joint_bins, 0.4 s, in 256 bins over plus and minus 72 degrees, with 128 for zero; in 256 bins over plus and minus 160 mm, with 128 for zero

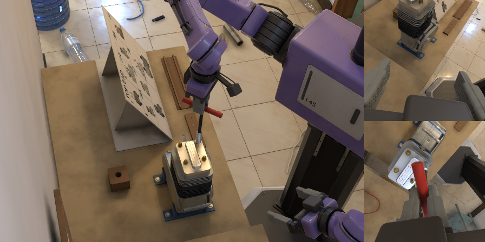R joints 141 70 66 127 75 123 -91, 362 -251 449, -1 0 -100, -97 -25 1, 13. L joints 106 65 70 124 -27 -53 -47, 395 63 365, -10 -80 -59, -99 13 0, 94. Torso joints 825. Base. Camera 1100 268 1592, -47 -37 -80, -66 75 5

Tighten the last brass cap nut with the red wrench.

128 128 128 129 127 128 146 27 128 128 128 128 128 128 128 255 128 128 128 128
